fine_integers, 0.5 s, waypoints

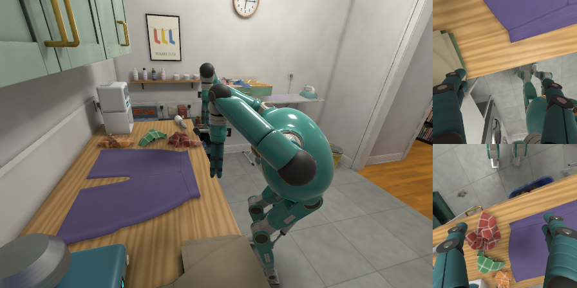R 438 -38 1098, 0 0 -100, 0 100 0, 126, tips 0 -75 146, 12 74 147, -12 74 147. L 357 368 1069, 0 0 -100, 0 -100 0, 126, tips 0 75 145, 12 -74 147, -12 -74 147. Base. Camera 335 963 1433, 4 -90 -44, -100 -6 3
43771,-3842,109760,-4,-31414,-14,12610,0,-7487,14559,1151,7361,14675,-1152,7361,14675,35718,36813,106948,31410,23,5,12610,0,7514,14545,1152,-7408,14653,-1152,-7408,14653,0,0,0

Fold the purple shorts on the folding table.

43771,-3842,109765,-4,-31413,1,12610,0,-7487,14559,1151,7360,14675,-1152,7360,14675,35713,36814,106950,31402,19,13,12610,0,7514,14544,1152,-7408,14653,-1152,-7408,14653,-125,8641,-1037
